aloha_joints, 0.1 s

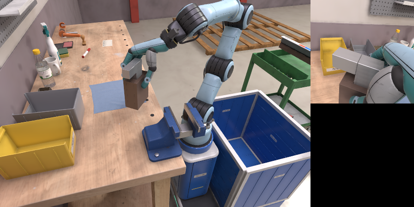R joints -37 -43 8 120 140 -62 -91, 563 99 266, 36 28 -89, 80 -59 14, 45, tips 18 23 148, 25 86 149, 4 86 149, -14 85 145, -33 85 130. Camera 636 685 639, -18 -75 -63, -97 25 -2
[-0.643, -0.747, 0.135, 2.089, 2.446, -1.075, -1.587, 0.39, 0.018, 0.023, 0.148, 0.025, 0.086, 0.149, 0.004, 0.086, 0.149, -0.014, 0.085, 0.145, -0.033, 0.085, 0.130]

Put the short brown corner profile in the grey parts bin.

[-0.510, -0.640, 0.171, 2.025, 2.360, -1.066, -1.434, 0.26, 0.018, 0.050, 0.142, 0.025, 0.073, 0.147, 0.005, 0.078, 0.147, -0.015, 0.083, 0.144, -0.032, 0.083, 0.130]
